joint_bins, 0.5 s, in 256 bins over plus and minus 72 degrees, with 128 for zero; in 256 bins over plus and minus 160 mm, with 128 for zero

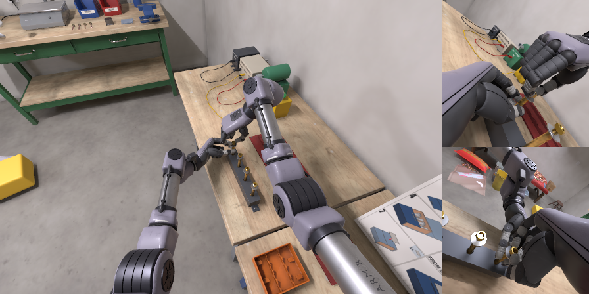R joints 62 2 51 40 -106 -73, 664 -185 899, 0 0 -100, 9 100 0, 3, tips 15 32 108, 22 56 110, 5 44 74, -11 40 66, -27 38 59. L joints 51 -19 34 71 -51 -3, 660 -184 870, -24 -96 -16, -97 25 0, 3, tips 15 -38 124, 21 -56 125, 5 -56 125, -12 -43 55, -28 -40 51. Torso joints 350. Base. Head -16 52. Camera 233 -20 1457, 60 -17 -78, -27 -96 0

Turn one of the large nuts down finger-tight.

108 126 165 114 140 175 1 128 132 126 127 124 126 128 128 125 128 128 125 128 128 125 128 128 128 128 128 128 0 128 128 128 128 128 128 128 128 128 128 128 128 128 128 128 128 128 128 128 128 128
